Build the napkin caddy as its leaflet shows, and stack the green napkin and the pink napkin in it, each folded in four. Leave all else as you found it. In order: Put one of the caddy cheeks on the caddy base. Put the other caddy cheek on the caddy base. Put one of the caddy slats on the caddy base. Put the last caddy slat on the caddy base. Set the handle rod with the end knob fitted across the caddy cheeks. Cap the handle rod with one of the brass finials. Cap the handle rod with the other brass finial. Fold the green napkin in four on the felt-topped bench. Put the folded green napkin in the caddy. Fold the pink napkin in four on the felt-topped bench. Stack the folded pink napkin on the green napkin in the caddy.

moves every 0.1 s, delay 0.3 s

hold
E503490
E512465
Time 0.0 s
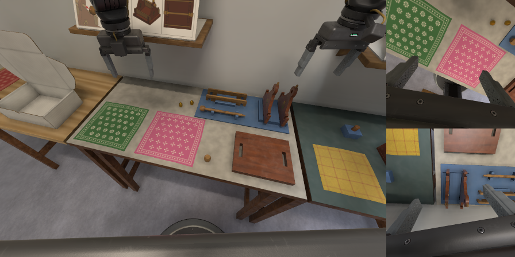C552 R593567359500600500400500497110e615495302 L451575370500600500600500503110e416503320 E498552

E523431
E533403
E538389
E535398
E526425
hold
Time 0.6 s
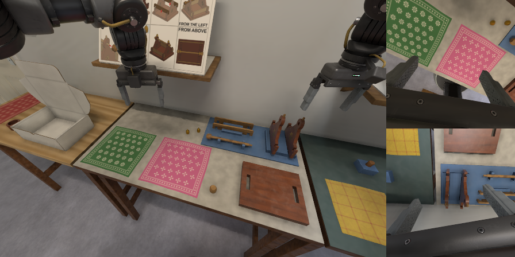C540 R602570350500600500400500505110e620499291 L460578371500600500600500495110e422506323 E503540

hold
hold
hold
hold
hold
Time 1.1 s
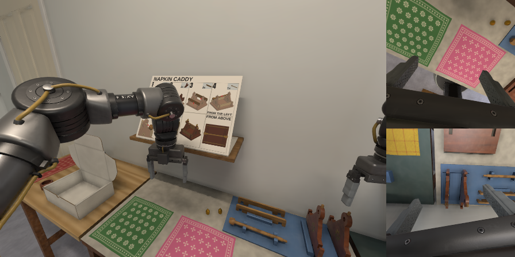C518 R616577332500600500402500518110e626505272 L478585372500600500598500483110e434513329 E510518

hold
E491510
E472536
E446569
E424597
E417607
E426595
E450564
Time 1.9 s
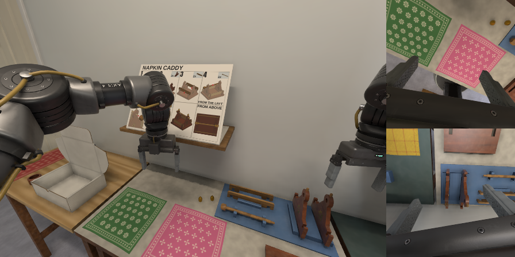C527 R602574347500600500400500505110e620502288 L461582369500600500600500495110e422510321 E503527

hold
hold
hold
hold
hold
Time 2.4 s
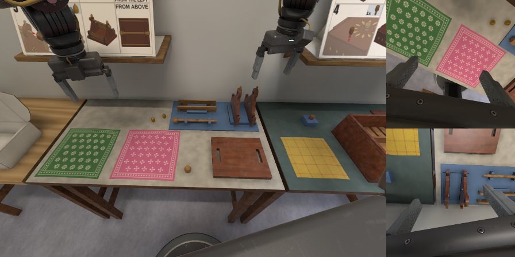C549 R564567376500600500403500475110e598496325 L422576355500600500597500525110e399504298 E486549

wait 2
R500496500e500496500 L500496500e500496500
R500489500e500489500 L500489500e500489500
R500480500e500481500 L500480500e500481500
R500474499e499476499 L500474499e501476500
R500471499e498474499 L500471499e502474499
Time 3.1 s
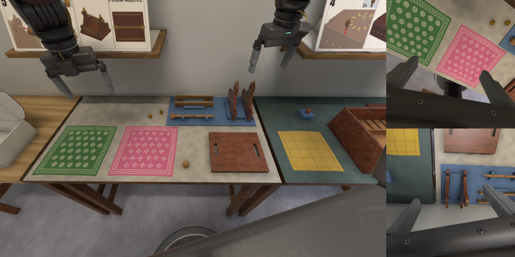C550 R562567377500600500403500474110e597496326 L421575355500600500597500526110e399503297 E485550

R500474499e499476499 L500474500e501476499
R500476500e499477500 L500476500e501477500
R500479501e500479500 L500480500e500479500
R500479501e500479500 L500479500e500478500
R500479500e500479500 L500479500e500479500
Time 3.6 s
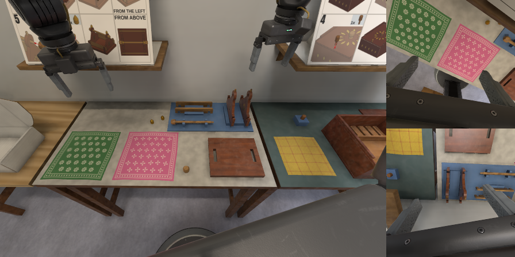C550 R562565377500600500403500474110e597495326 L421574355500600500597500526110e399502297 E485550

R500479499e501479500 L500479500e499479500
R500484499e502481501 L500484500e497481501
hold
R500499500
hold
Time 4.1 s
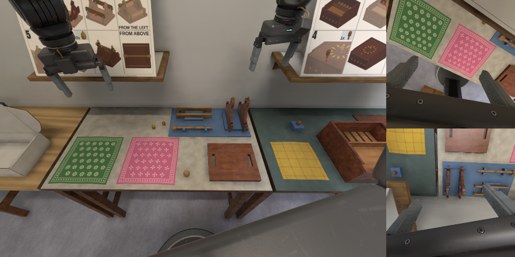C550 R562566377500600500403500474110e597496326 L421574355500600500597500526110e399504297 E485550

hold
hold
hold
R499500500500498500500
R498502501500496500497e497496499
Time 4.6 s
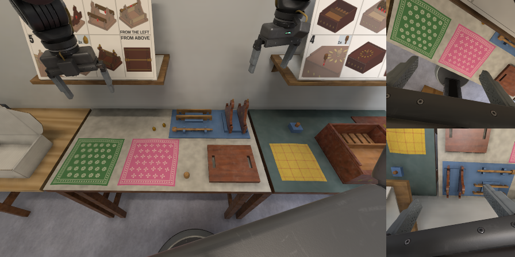C550 R562567377500600500403500474110e597496326 L421575355500600500597500526110e399503297 E485550

R496504501500493500507e495493498
R494505501500490500490e493492497
R492506502500487500496e493496500
R492507503500485500493e493499502
R492508503500484500500
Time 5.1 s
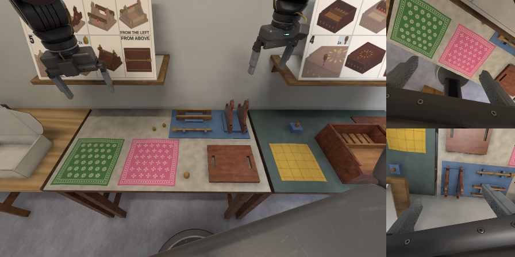C550 R561569377500600500405500468107e596495326 L421576355500600500597500526110e399503297 E485550

R492509503500484500493
R492509503501484500500
R492509502501485500497
R492509502500485500500
R492508503500484500497
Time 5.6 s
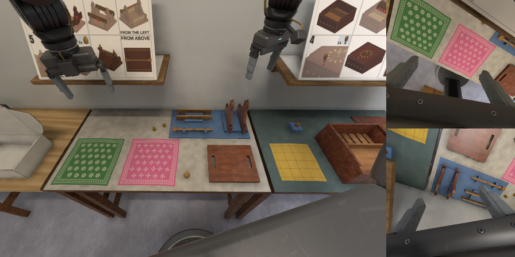C550 R557573379500600500419500442096e592494327 L421575355500600500597500526110e399503297 E485550

R492507503500484500500
R493507503500484500496
R493508502500484500500
R493508501500484500497e498507506
R493509501500485500500
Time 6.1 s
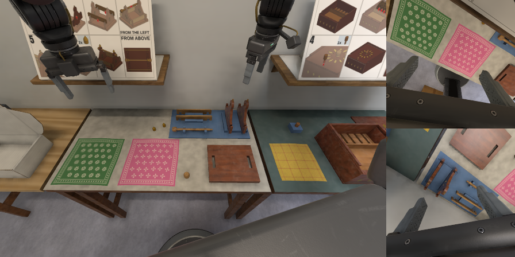C550 R553577380500600500435500424086e590495329 L421575355500600500597500526110e399503297 E485550

R493509502500485500496
R492509503500484500500
R491508503500484500497
R492509503500485500500
R492509503500484500497e497510507
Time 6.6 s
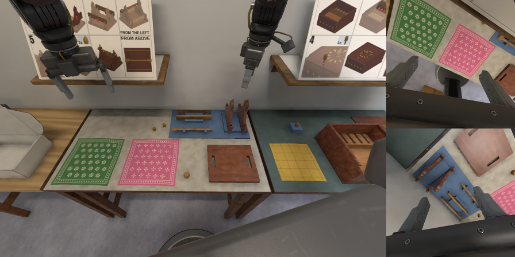C550 R550581381500600500458500409079e587498332 L421575355500600500597500526110e399503297 E485550

R493509503500484501500
R494508504500484501497
R495508503500485500500
R495508502501485500500
R495508503501484500500e497506505
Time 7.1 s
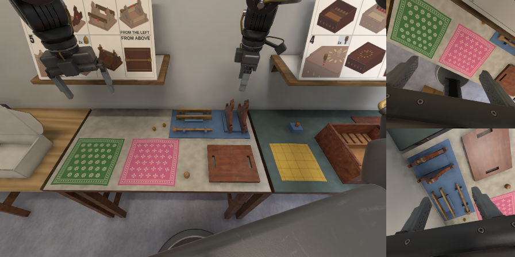C550 R546586383500600500485500401070e585501335 L421575355500600500597500526110e399503297 E485550

R497509504500484500497e498509506
R499509505500484500507e497509506
R500510506500485500500
R500509506500484500500
R501508505500484500497e500510506
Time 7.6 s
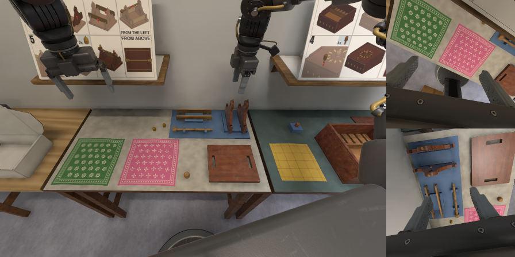C550 R544590385500600500512500401067e583504338 L421575355500600500597500526110e399503298 E485550

R502507505500484500507
R503509505500485500500
R502509506500485500500
R501509507501485500497
R501508507501484500500e498507504
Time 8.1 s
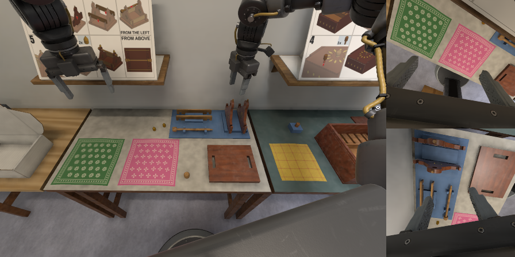C550 R545595388500600500542500409064e582509340 L421576355500600500597500526110e399503297 E485550

R501509506500484500506e499510505
R501510506500484500500e498510505
R501510505500484500500e498509505
R501509506500484500500e498508504
R501508506500485500497e498508504
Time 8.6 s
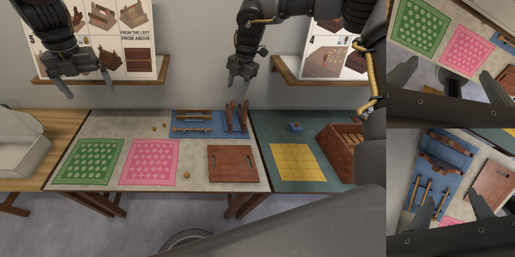C550 R545599391500600500562500422060e581512342 L421576355500600500597500526110e399503298 E485550

R502508505500485500500e498508503
R501507506501484500500e499508503
R501508505501484500500e498508504
R501508505500484500497e498508504
R502508505500485500500e497506503
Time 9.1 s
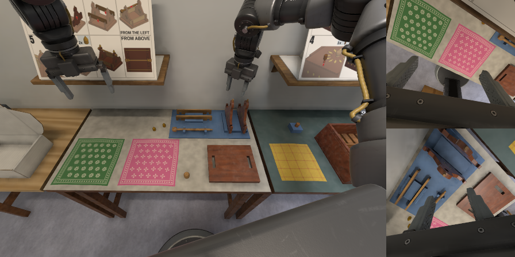C550 R546603394500600500581500441057e580515344 L421575355500600500597500526110e399503297 E485550

R502509506500484500500e498508503
R502509506500484500500e498509503
R502509506500484500500e498508503
R502509506500485500500e497508503
R502509505500485500496e497510504
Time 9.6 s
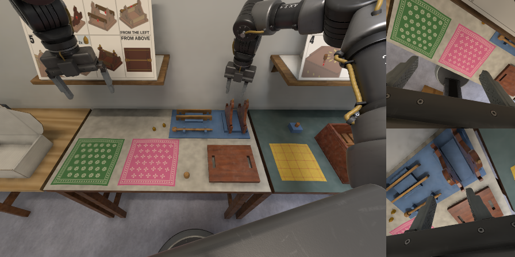C550 R547608397500600500595500469054e578520346 L421575355500600500597500526110e399503297 E485550

R501508505501486500500
R501507504501487500500
R501505503500491500500
R500502501500494500500
hold
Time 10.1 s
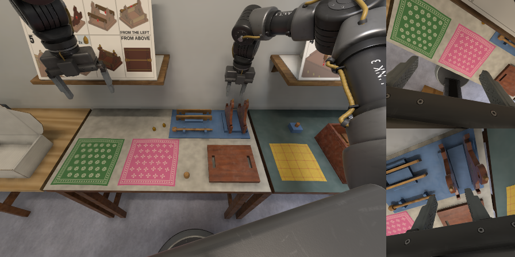C550 R547612399500600500600500492050e577524347 L421575355500600500597500526110e399503297 E485550

R500500500
hold
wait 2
R499505500500500500503
R499511500500500500495
R500519500
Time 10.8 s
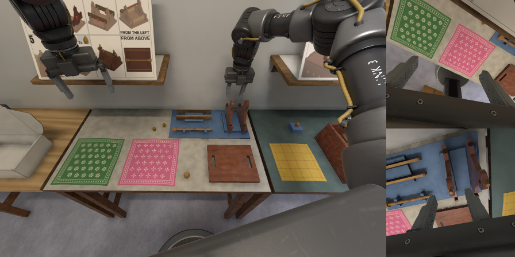C550 R547613400500600500600500499050e576524347 L421575355500600500597500526110e399503297 E485550

R500524500500500500488e504520504
R500528499
R500530498500500500496
R501529498
R500527499e503523503
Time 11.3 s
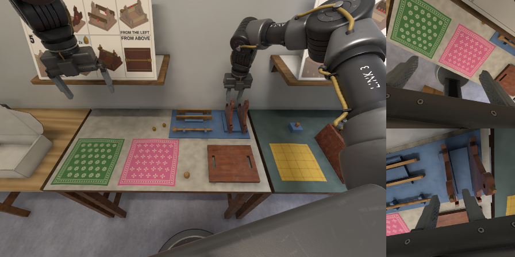C550 R547623400500600500600500499041e577532349 L421575355500600500597500526110e399503297 E485550

R500522500e500522503
R500517500
R500508501
R499503500500500500503
hold
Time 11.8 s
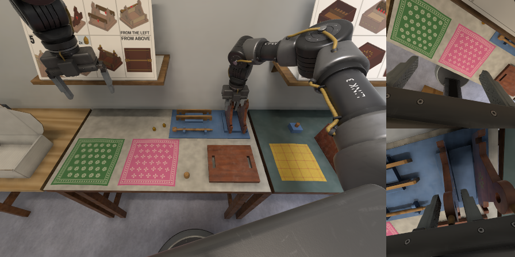C550 R547635400500600500600500499037e577541351 L421576355500600500597500526110e399503297 E485550

R500500499500500500463
hold
R500500500
hold
hold
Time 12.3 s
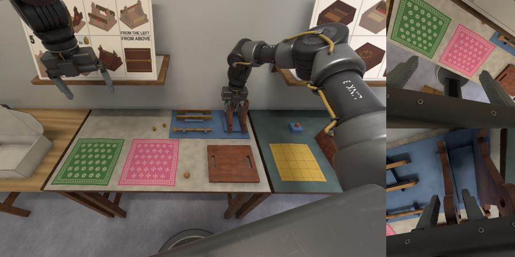C550 R547636400500600500600500499040e577542351 L421576355500600500597500526110e399503298 E485550

hold
hold
hold
R500495500
R500491500
R500486500
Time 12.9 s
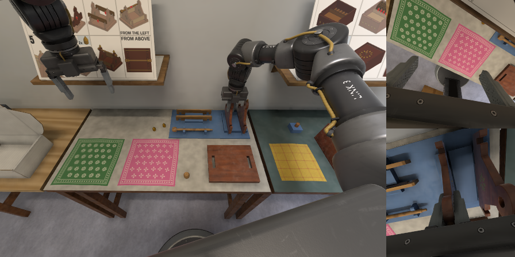C550 R547636400500600500600500499012e576542351 L421576355500600500597500526110e399503297 E485550

R501484499
R501483499
R501483499
R499485498
R498486497
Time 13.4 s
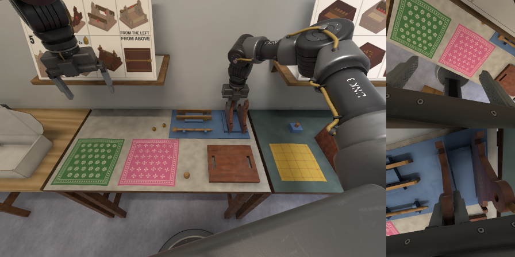C550 R548631400500600500600500499012e578538350 L421576355500600500597500526110e399503297 E485550

R497489493
R495491487
R492494477
R489497469
R486499463
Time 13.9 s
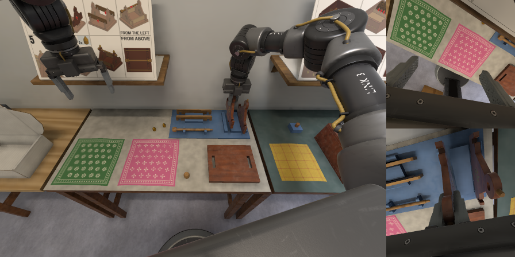C550 R547625398500600500600500499012e579535349 L421576355500600500597500526110e399503297 E485550

R485500460
R484499460
R484499460e506495497
R484499460
R485499461
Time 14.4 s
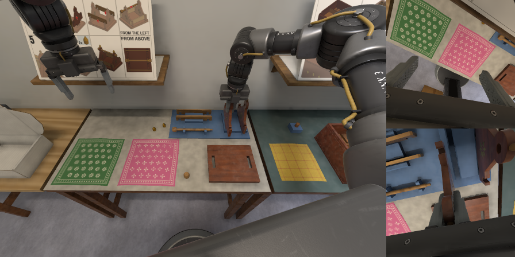C550 R540624381500600501600500499012e587533347 L421576355500600500597500526110e399503297 E485550

R485498461
R484499460
R484500460
R484501460
R485501462
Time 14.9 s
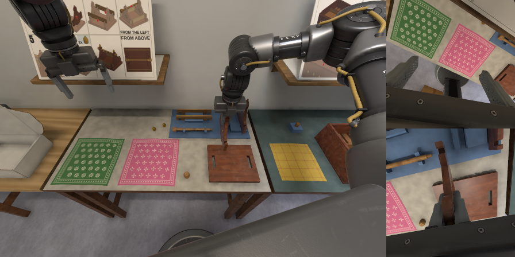C550 R534623364500600501600500499012e588531347 L421575355500600500597500526110e399503297 E485550

R486501464
R488502471e484498503
R491504479
R495507488
R498510494
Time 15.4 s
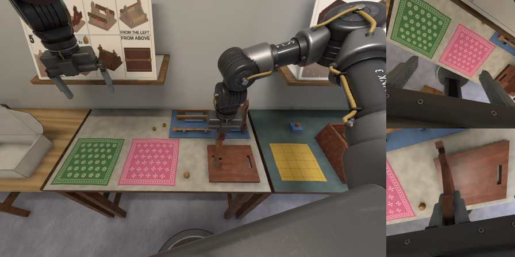C550 R525623343500600501600500499012e580532349 L421575355500600500597500526110e399503297 E485550

R500512498
R501513499
R501512500
R500509500
R500505500
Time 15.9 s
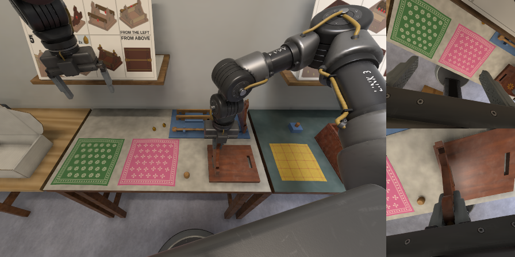C550 R523628339500600500600500499012e578535350 L421575355500600500597500526110e399503297 E485550

hold
hold
hold
R498500500
R497502501
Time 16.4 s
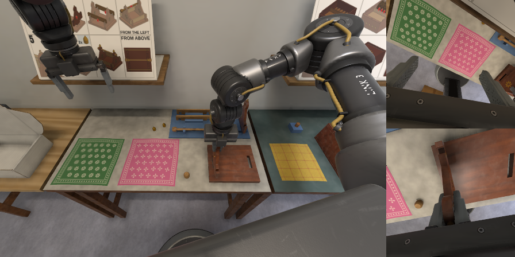C550 R524632339500600500600500499012e577537350 L421575355500600500597500526110e399503297 E485550

R497504500
R499504500
R500504500
R500504500
R500505500
R500505500
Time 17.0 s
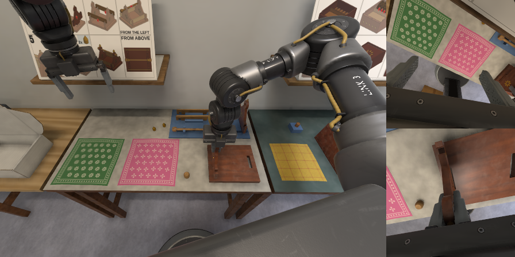C550 R523633339500600500600500499012e576539350 L421575355500600500597500526110e399503297 E485550

R500505500
R500505500
R500505500
R500505500
R500505500
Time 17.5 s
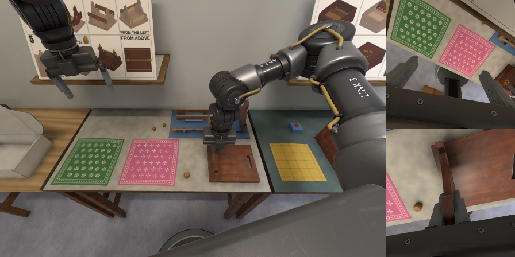C550 R523636339500600500600500499012e576541351 L421575355500600500597500526110e399503297 E485550

R500506500
hold
hold
R500507500
R500508500
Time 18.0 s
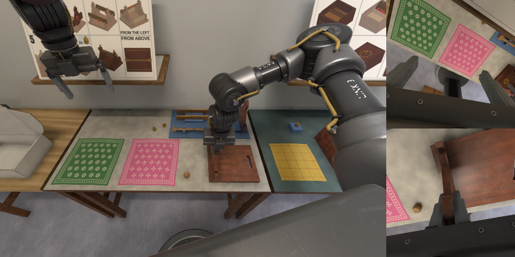C550 R523637339500600500600500499012e576542351 L421575355500600500597500526110e399503298 E485550

R500505500
R500502500
R500499500
R500496500
R500495500
R499494500
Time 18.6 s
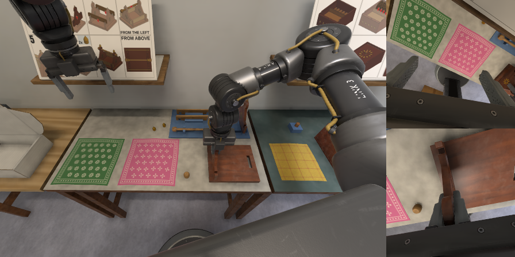C550 R523637339500600500600500499012e576542351 L421575355500600500597500526110e399503298 E485550

hold
hold
hold
R499497500
R499495499
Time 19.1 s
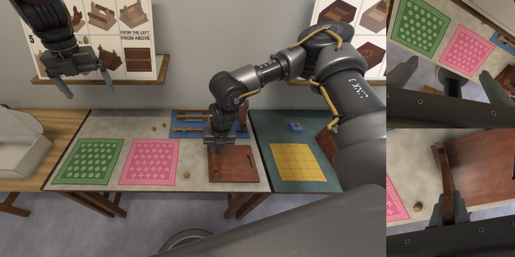C550 R523636339500600500600500499012e576541351 L421575355500600500597500526110e399503297 E485550

R500492499
R500492499
R500492499
R500495499e499493499
R500498499
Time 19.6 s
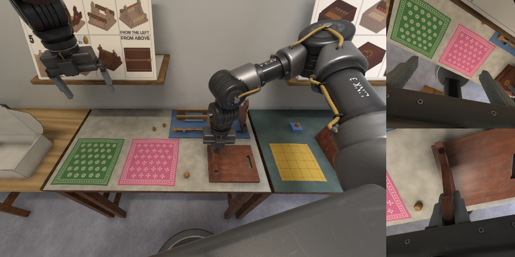C550 R523634339500600500600500499012e576540351 L421575355500600500597500526110e399503297 E485550

R500503499
R500505499
R500506500
R500506501
R500506500
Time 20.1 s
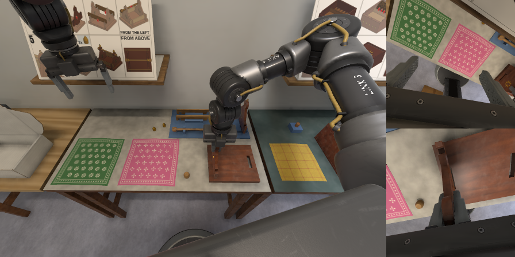C550 R523633338500600500600500499012e576538350 L421575355500600500597500526110e399503297 E485550

R500507500
R499507499
R499507500
R499507500
R499506500
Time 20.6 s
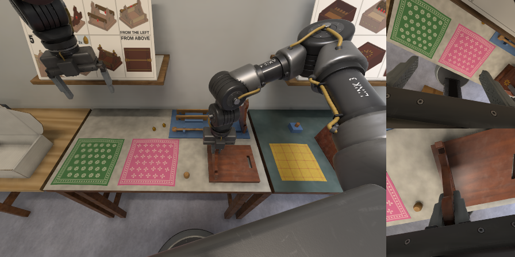C550 R523636339500600500600500499012e576540351 L421575355500600500597500526110e399503297 E485550

R498508500
hold
hold
hold
hold
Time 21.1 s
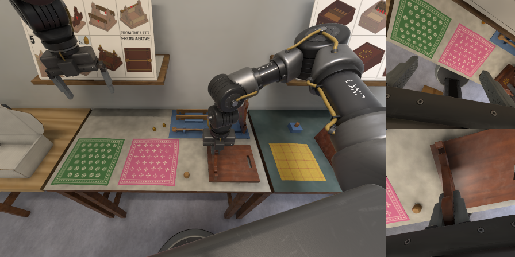C550 R523638339501600500600499499011e575542352 L421575355500600500597500526110e399503298 E485550

R499505500
R500504501
R500501501
R500499501
R500497501
R500495501
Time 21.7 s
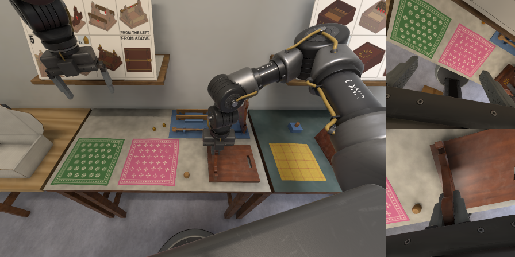C550 R523638339500600500600500499012e576542351 L421575355500600500597500526110e399503298 E485550

hold
hold
hold
hold
R499497500
